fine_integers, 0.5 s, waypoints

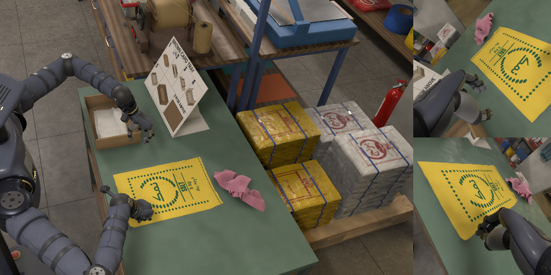R 442 -181 896, -9 -5 -99, 87 48 -10, 0, tips 16 60 114, 23 52 122, 5 48 116, -10 41 61, -21 40 56. L 527 126 1001, -23 0 -97, -94 26 22, 42, tips 15 -18 124, 24 -75 126, 6 -76 125, -10 -40 66, -21 -39 59. Base. Camera 226 -1038 2270, 32 62 -72, 93 -36 11
44168,-18062,89587,-15691,-26593,1377,0,1640,5974,11448,2333,5224,12207,505,4796,11606,-1010,4124,6079,-2129,4006,5608,52740,12591,100137,17983,-23422,-2018,4197,1492,-1835,12434,2352,-7510,12566,592,-7554,12508,-1006,-4005,6587,-2108,-3917,5948,0,0,0

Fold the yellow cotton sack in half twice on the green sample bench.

49714,-20448,93282,-19383,-23824,1232,5562,1506,1170,12447,2386,8185,12560,651,8226,12575,-1006,4101,6494,-2115,3929,5952,52777,12584,100117,17997,-23411,-1994,4213,1497,-1840,12435,2378,-7580,12553,594,-7637,12535,-1010,-3998,6583,-2161,-3923,5985,-3,0,-3
